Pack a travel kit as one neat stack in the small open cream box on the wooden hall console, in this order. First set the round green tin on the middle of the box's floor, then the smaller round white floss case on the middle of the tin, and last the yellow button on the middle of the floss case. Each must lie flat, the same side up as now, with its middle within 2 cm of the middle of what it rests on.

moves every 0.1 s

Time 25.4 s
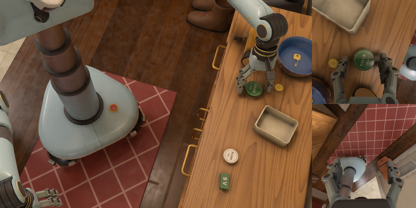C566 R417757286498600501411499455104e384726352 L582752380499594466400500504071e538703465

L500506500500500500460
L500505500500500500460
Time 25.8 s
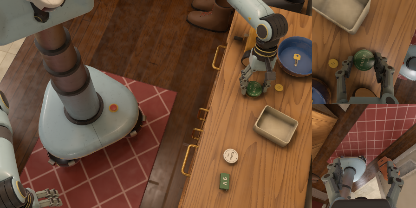C566 R417757286498600501411499455104e384726352 L582752380498594466400500504054e537703465

L500494500500501500490
L500482501
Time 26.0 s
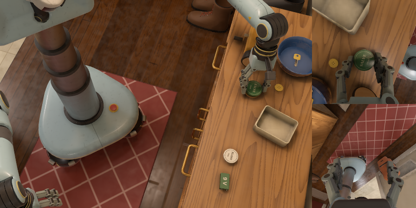C566 R417757286498600501411499455104e384726352 L581750380498594466400500504054e538703465

L500473501
L500472501
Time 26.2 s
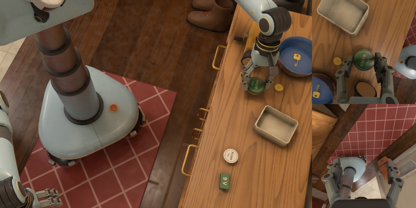C566 R417757286498600501411499455104e384726352 L581744380498594466400500505054e540699466

L500483500
L500497500499501500500
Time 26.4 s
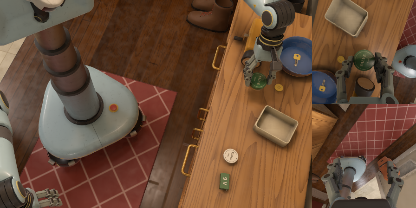C566 R417757286498600501411499455104e384726352 L582738380498594466400500505054e542696467

hold
hold
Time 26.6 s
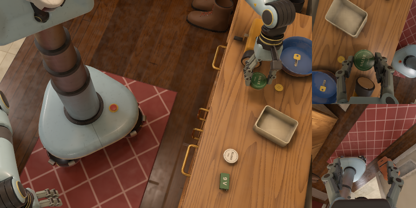C566 R417757286498600501411499455104e384726352 L582738380498594465400500505054e542696467

hold
L505498489500505500500
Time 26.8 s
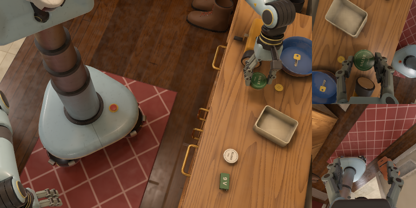C566 R417757286498600501411499455104e384726352 L582738380498594465400500505054e542696467

L510491478500510500500
L514490466500514500500
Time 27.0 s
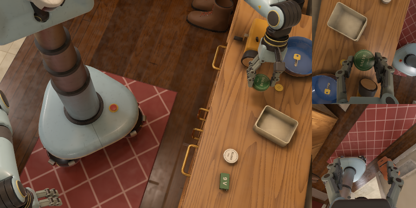C566 R417756286498600501411499455104e384726352 L584735376495594465401499512054e542698460

R500506499501500500500 L516493459500516499500
R499506500 L516495455500517499500
